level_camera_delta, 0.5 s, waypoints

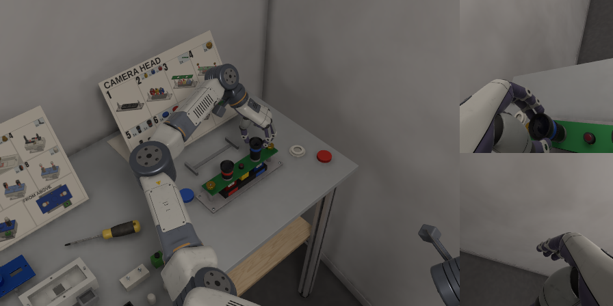R 438 823 397, 0 100 0, 95 0 30, 96, tips 15 -12 123, 21 106 124, 4 106 125, -13 107 122, -28 104 102. L 79 963 987, 0 100 0, -97 0 24, 34, tips 14 -22 125, 24 -71 126, 6 -71 126, -11 -43 55, -22 -42 51. Base. Camera 1097, 0 72 70, 100 0 0

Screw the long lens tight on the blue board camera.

R500500500 L499501501501408501510t500505500i499495500m500495500r500500501l500500500 B500500500
